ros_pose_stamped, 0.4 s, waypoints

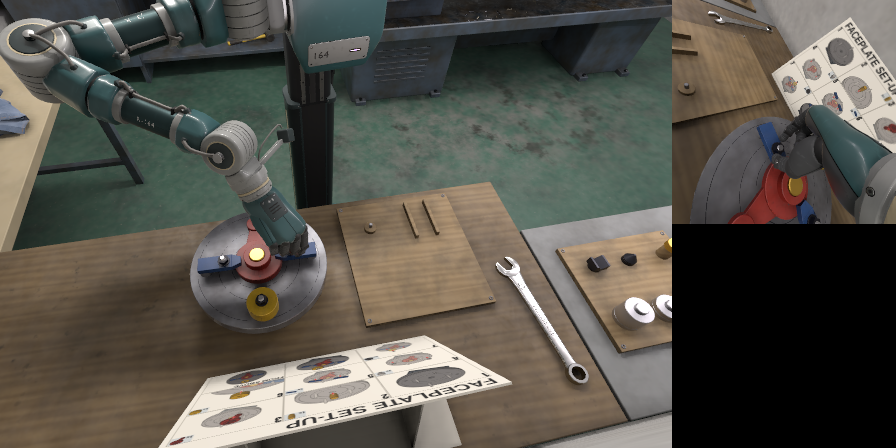R 444 -184 110, -1 -1 -100, 87 50 -1, 12, tips 15 28 124, 16 66 125, 7 44 65, -10 42 57, -22 41 51. Base. Camera 840 -230 734, -55 19 -82, 30 95 2
pose: {position: {x: 0.4438, y: -0.1840, z: 0.1096}, orientation: {x: 0.502, y: 0.865, z: -0.006, w: 0.001}}
gripper: {position: 0.0121}
thumb: {thumb_x: 0.0153, thumb_y: 0.0278, thumb_z: 0.1242}
index: {index_x: 0.0157, index_y: 0.0660, index_z: 0.1252}
middle: {middle_x: 0.0068, middle_y: 0.0438, middle_z: 0.0652}
ring: {ring_x: -0.0103, ring_y: 0.0420, ring_z: 0.0570}
little: {little_x: -0.0220, little_y: 0.0409, little_z: 0.0514}
base: {forward: 0.0000, left: 0.0000, turn_left: 0.000}

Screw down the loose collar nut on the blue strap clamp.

pose: {position: {x: 0.4445, y: -0.1853, z: 0.1095}, orientation: {x: 0.236, y: 0.972, z: -0.001, w: -0.001}}
gripper: {position: 0.0141}
thumb: {thumb_x: 0.0153, thumb_y: 0.0264, thumb_z: 0.1243}
index: {index_x: 0.0147, index_y: 0.0676, index_z: 0.1252}
middle: {middle_x: 0.0058, middle_y: 0.0434, middle_z: 0.0724}
ring: {ring_x: -0.0103, ring_y: 0.0410, ring_z: 0.0628}
little: {little_x: -0.0211, little_y: 0.0389, little_z: 0.0589}
